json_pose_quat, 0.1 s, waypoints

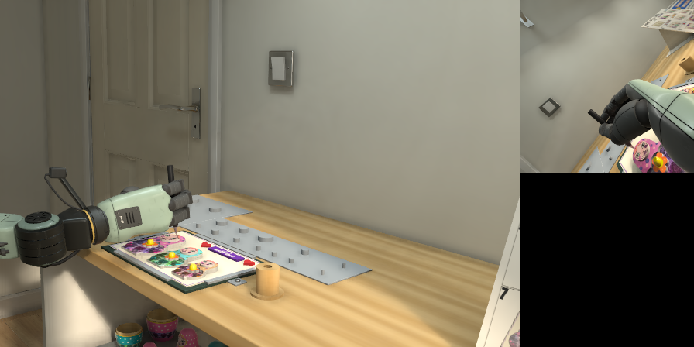R 433 -421 911, 97 23 3, 22 -96 17, 5, tips 19 43 148, 27 69 149, 6 67 150, -16 64 145. Camera -414 -1090 1140, 86 48 -18, 49 -87 3
{"arm": {"position": [0.433, -0.421, 0.911], "rotation": [0.020, -0.684, -0.140, -0.716], "gripper": 0.005, "thumb": [0.019, 0.043, 0.148], "index": [0.027, 0.069, 0.149], "middle": [0.006, 0.067, 0.150], "ring": [-0.016, 0.064, 0.145]}}

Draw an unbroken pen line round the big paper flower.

{"arm": {"position": [0.433, -0.420, 0.910], "rotation": [0.021, -0.683, -0.139, -0.716], "gripper": 0.000, "thumb": [0.020, 0.070, 0.137], "index": [0.026, 0.051, 0.142], "middle": [0.006, 0.058, 0.146], "ring": [-0.015, 0.060, 0.143]}}
